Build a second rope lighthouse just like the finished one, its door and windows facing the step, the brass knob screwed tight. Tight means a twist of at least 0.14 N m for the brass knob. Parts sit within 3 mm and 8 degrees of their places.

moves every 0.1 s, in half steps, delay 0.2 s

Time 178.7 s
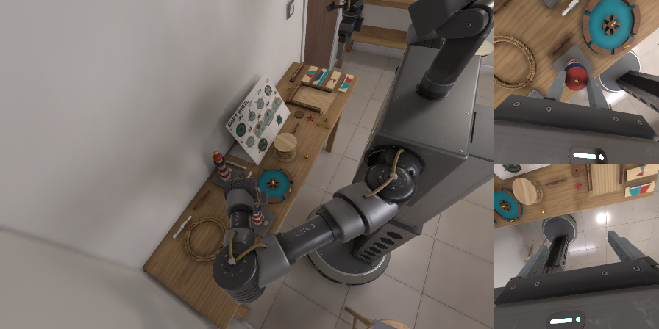C557 R578654479500600500547500588110e635579505 L478724346495596527599501512040e480638270

L500506487
L499506486
L497508487
hold
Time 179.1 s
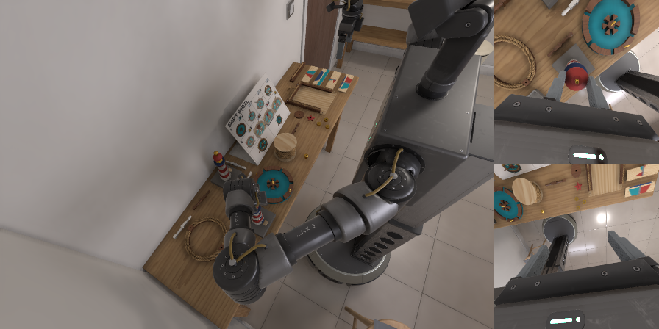C557 R578654480500600500547500588110e635579505 L478725346496596527599501512040e481638269

L497508487
L496508489
hold
L496508492
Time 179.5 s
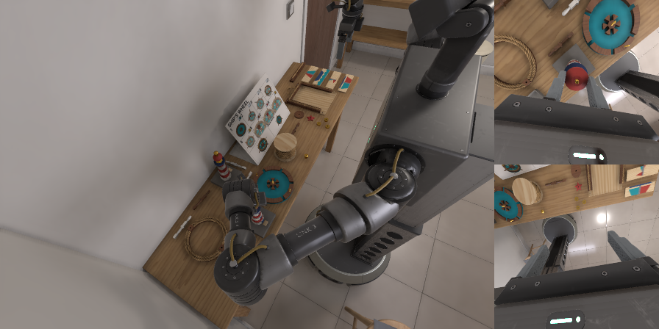C557 R578654480500600500547500588110e635579505 L477724346496596527599500512040e481638269

L495506493
L495508496
L494508498
L491506498
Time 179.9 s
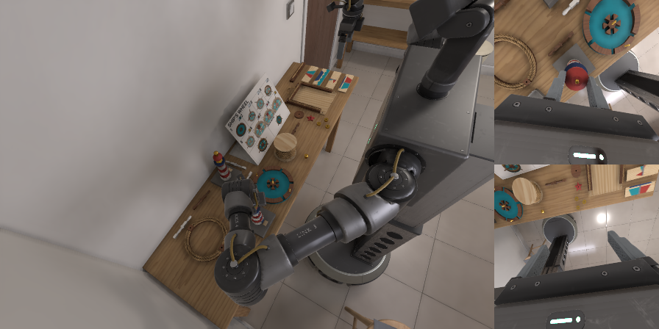C557 R578654479500600500547500588110e635579505 L477724345497596527599500512040e481638269

L490506500
L490506500
L489506501
L489506501
